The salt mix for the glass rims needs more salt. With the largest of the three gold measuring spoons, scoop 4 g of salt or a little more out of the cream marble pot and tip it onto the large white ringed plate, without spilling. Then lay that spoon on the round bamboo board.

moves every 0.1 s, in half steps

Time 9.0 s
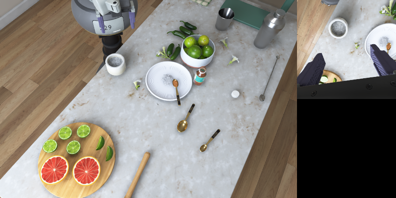C562 R474646398500600500597500523094e455536463

R500500500500500500460
R513508490497504500460
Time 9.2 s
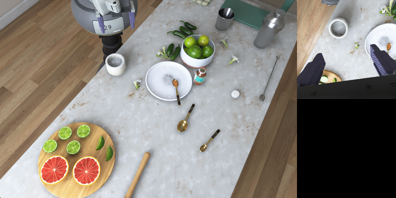C562 R474646398500600500597500523094e455536463

R534522475493510500460
R562538456488518501500
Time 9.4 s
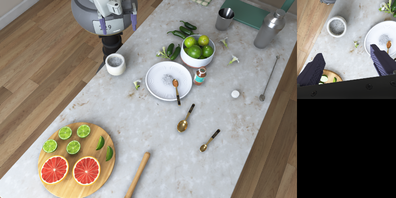C562 R477648396500600498598501520085e456536461

R587554437482526503500
R605566423480530503474
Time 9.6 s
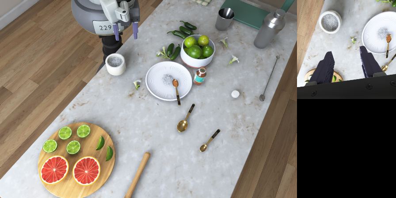C562 R484652391498600494599503513048e460538457

R613572415477532502500
R617576409474534502500
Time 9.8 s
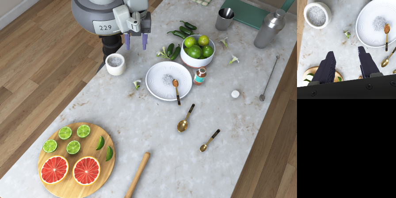C562 R493658384496599488600504503048e467542450

R617576409474534502500
R618576411474536502500
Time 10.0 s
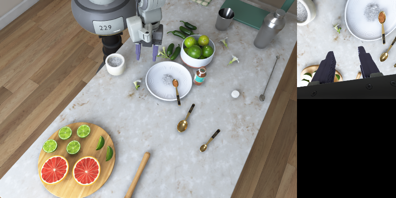C562 R502664377494598482600505493048e477548444

R619574413474536502500
R621574411474536502500
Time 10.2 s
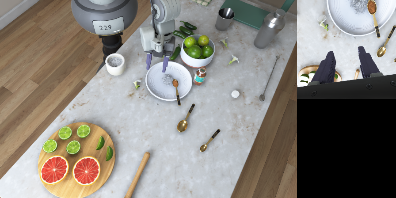C562 R511671370491597477598505483048e487555440

R621574411472534503500
R619576413472534503500
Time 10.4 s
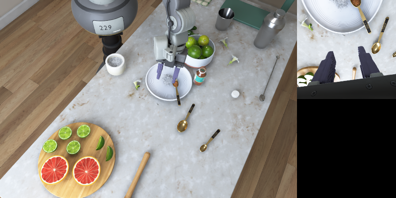C562 R521677362487595472596505473048e497564438

R615576413474532502500
R605574421476530501500
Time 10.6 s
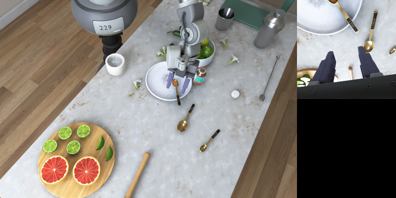C562 R530683355483593467593504463048e507575436

R596574428478526501500
R578568441483520500500
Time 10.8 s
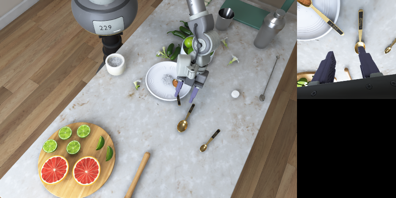C562 R538689349480591463590502456048e513587434

R562560456487514500500
R540544470492508499500
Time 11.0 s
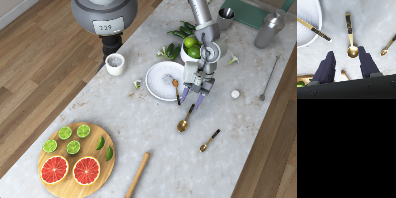C562 R543694346478590462588501453048e517597432

hold
R508510494
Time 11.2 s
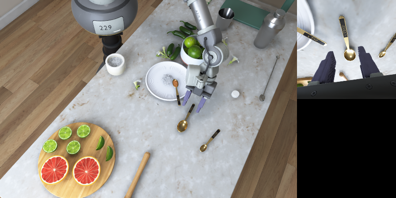C562 R544696345478589461588501452048e518603431

hold
hold
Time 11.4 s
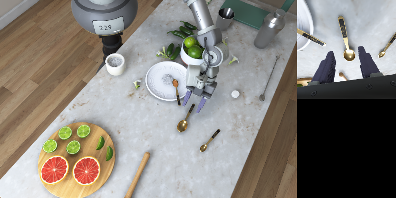C562 R544696345478589460588500452048e518603431

R502512499500500500484
R500524497
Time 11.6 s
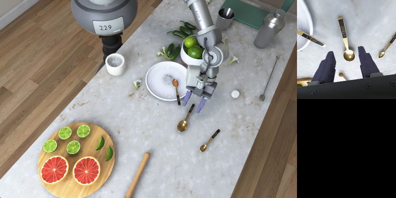C562 R545697345478589460588500452048e518603431

R500540497
R500548497
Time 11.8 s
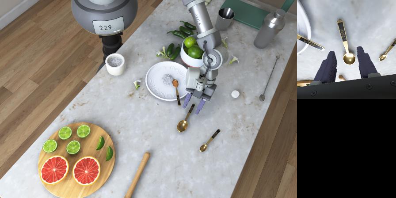C562 R545700344478589461588500452033e518606430

R500548500
R500542500
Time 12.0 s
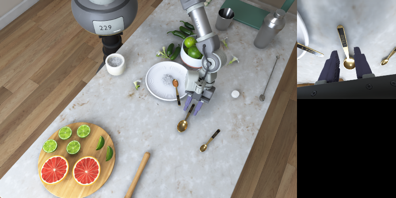C562 R545704344478589461588500452032e518609429

R500532500
R500524500
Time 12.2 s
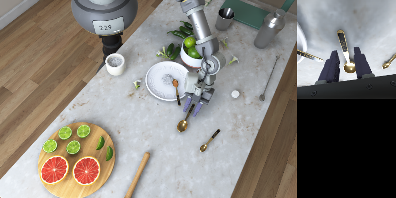C562 R545707344478589461588500452032e518611429

R500514500
hold
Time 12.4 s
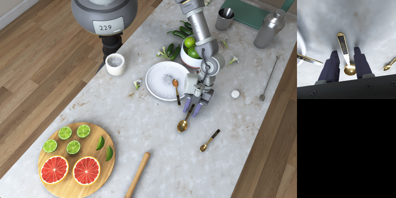C562 R545708344478589461588500452032e518612429

hold
hold
R500500500500500500468
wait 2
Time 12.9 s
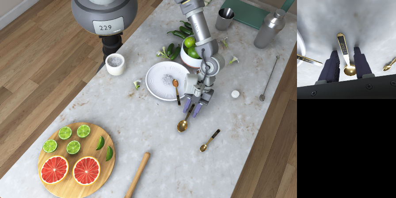C562 R545708344478589461588500452032e518613429

hold
hold
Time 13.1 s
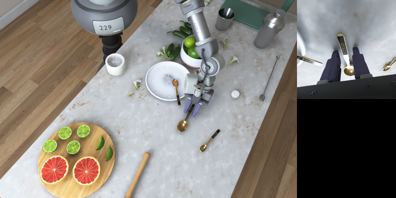C562 R545708344478589461588500452016e518613429

hold
hold
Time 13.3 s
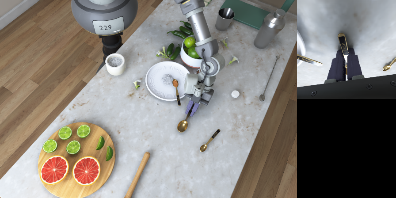C562 R545708344478589461588500452010e518613429

hold
R498488501
R498466504503504498500
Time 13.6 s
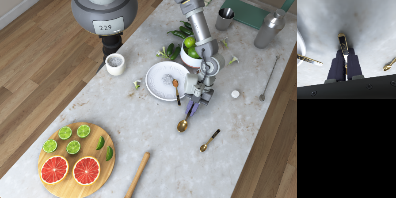C562 R545708344478589461588500452010e518613429

R496440511508508494500
R488422521513512490500
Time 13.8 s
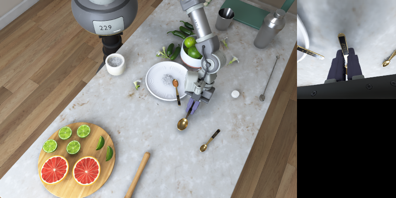C562 R545703345479590463587500450010e518609429

R475418536518514484500
R458420554523518478500
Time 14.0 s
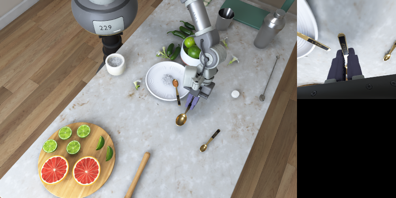C562 R543696348482593468584498446010e516602429

R441428572530520473500
R425434587533524468500
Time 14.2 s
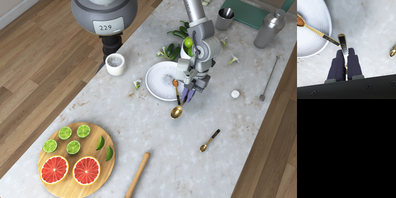C562 R538690353488596476581495441010e512591430

R417440595535524466500
R410444600535526464500
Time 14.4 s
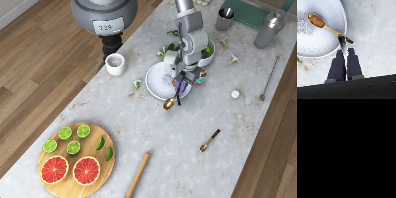C562 R531686361496599485576493436010e504579430

R406446598535524464500
R402448596537524462500
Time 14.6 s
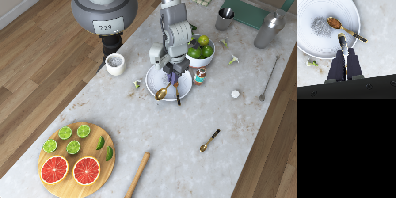C562 R524682369506600494571491430010e495569429

R400448593537524462500
R397448593538524464500
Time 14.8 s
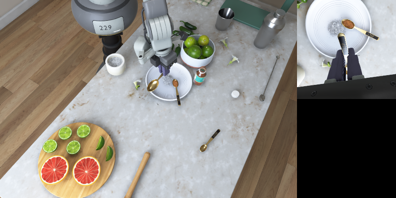C562 R516678376516599503565491424010e484562429

R395450589537524462500
R393452588537524462500
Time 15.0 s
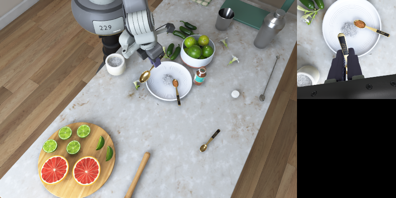C562 R507674383527596511559493419010e473556430

R391454585537524462500
R388460584534524462500
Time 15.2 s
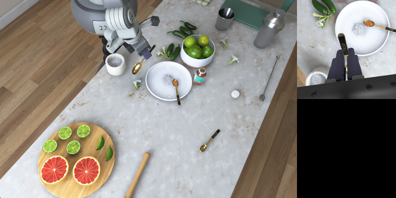C562 R498670390537591517552495415010e462552431

R389470579534524462500
R393482571532524459500
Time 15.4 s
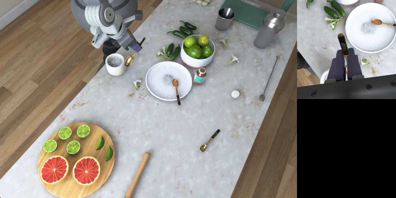C562 R490668397548585522546497411010e454550432

R405496559527520460500
R419506546522516463500
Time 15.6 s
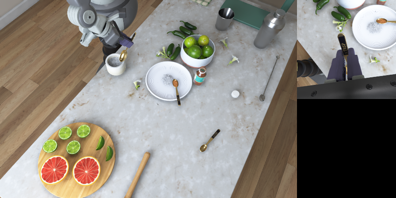C562 R482667401559577525540499409010e446550431

R442510533515512474500
R466508518508508484500
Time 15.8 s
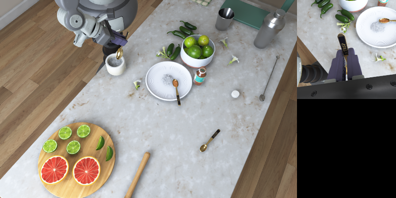C562 R477668404565571526537499407010e440552429

hold
hold
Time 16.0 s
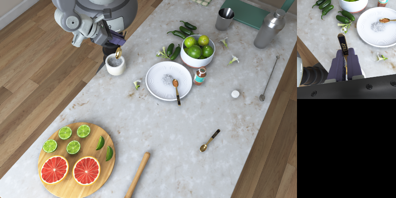C562 R476669404567570526536499407010e438553428

hold
hold
R494508499504500495500
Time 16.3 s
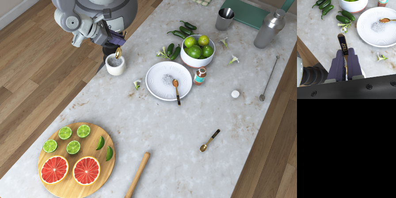C562 R476669404567570526536499407010e438553428

R490516497506500488500
R486528495508500481500
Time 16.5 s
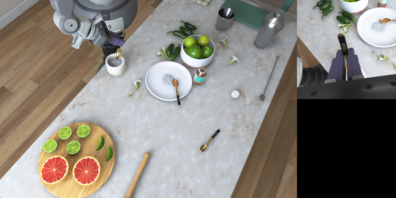C562 R475670404569567527536500407010e437554426

R484532495509500478500
R486532495507500482500
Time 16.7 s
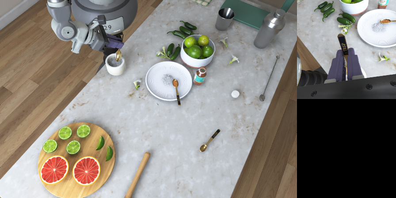C562 R474673404573562529536500407010e434558422

R490530497503500488500
R496526498
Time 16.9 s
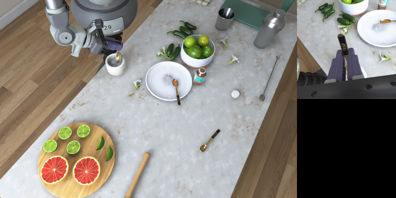C562 R473675403575559529536500407010e431562419

R498524501
R501518502498500507500
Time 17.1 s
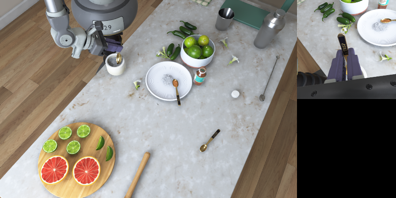C562 R473677403576558529536499407010e430564417

R501516502495500514500
R504512502492500523500
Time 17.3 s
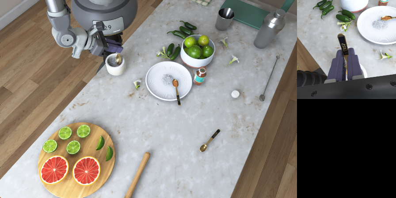C562 R473678403573562528536500407010e431564417

R507512502489500528500
R507512502487500532500
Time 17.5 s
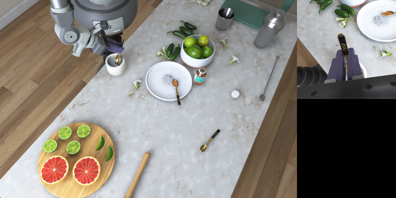C562 R474679404568568526536500407011e434562419

R511512504486500535500
R512514506485500536500
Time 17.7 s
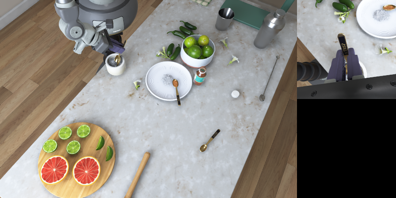C562 R474680404563574524536500407011e437559421

R515516506484500539500
R515518506484500539500
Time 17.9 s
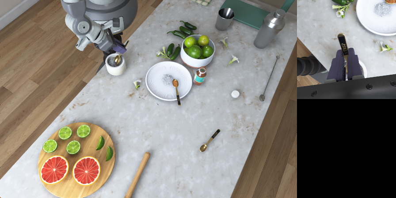C562 R476682404553582520536500407011e442556424

R515520506484500539500
R515522506484500539500
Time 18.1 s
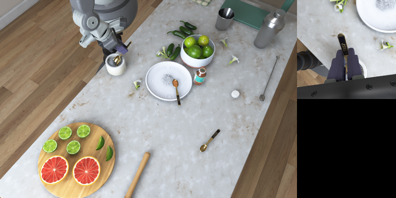C562 R477684405543588517536500407011e447554426

R512522506484500539500
R511522504484500539500
